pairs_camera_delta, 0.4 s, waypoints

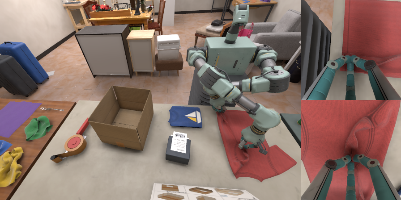R 512 250 731, 7 72 69, -82 -36 45, 5, tips 0 -8 148, 11 7 148, -9 6 149. L 489 70 916, 56 63 54, 33 43 -84, 1, tips 0 7 149, 6 -4 149, -10 -7 149. Base. Camera 1561, -7 -70 -71

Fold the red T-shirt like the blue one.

R: position x=-1 y=-4 z=-3 grip=+15 thumb thumb_x=+0 thumb_y=+26 thumb_z=-16 index index_x=-30 index_y=-18 index_z=-23 middle middle_x=+32 middle_y=-19 middle_z=-25 | L: position x=-1 y=-2 z=-3 grip=+43 thumb thumb_x=+0 thumb_y=-34 thumb_z=-23 index index_x=-33 index_y=+20 index_z=-33 middle middle_x=+36 middle_y=+22 middle_z=-33 | base forward=+0 left=+0 turn_left=+0.0
